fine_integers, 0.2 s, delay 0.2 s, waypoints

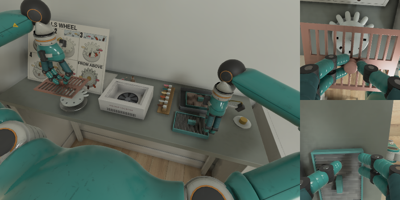R 434 -253 853, 0 0 -100, -100 -6 0, 26, tips 0 -22 146, 12 21 147, -12 21 146. L 386 322 947, -1 0 -100, 4 -100 0, 11, tips 0 18 145, 12 -9 146, -12 -11 146. Base. Camera -19 -130 1326, 73 17 -67, 28 -96 6
43394,-25319,85281,22839,-21538,59,2563,0,-2206,14559,1152,2079,14672,-1151,2055,14646,38558,32226,94727,-31396,-654,80,1061,0,1780,14489,1152,-916,14591,-1151,-1066,14618,0,0,0

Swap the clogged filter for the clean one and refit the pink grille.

44809,-23055,85590,22850,-21545,81,2612,0,-2209,14564,1152,2112,14681,-1151,2072,14664,38557,32231,94747,-31438,-658,-29,0,0,-240,13596,1151,521,13890,-1152,919,13631,-70,2,-1
